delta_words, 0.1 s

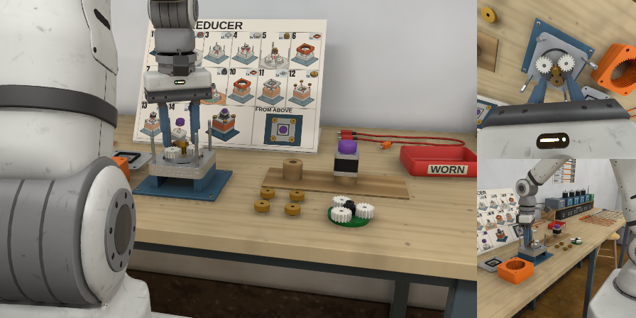R -107 254 785, 0 100 0, -96 0 -29, 40. Base. Camera 334, 0 35 94, 100 1 0

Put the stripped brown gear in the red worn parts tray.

R down 4
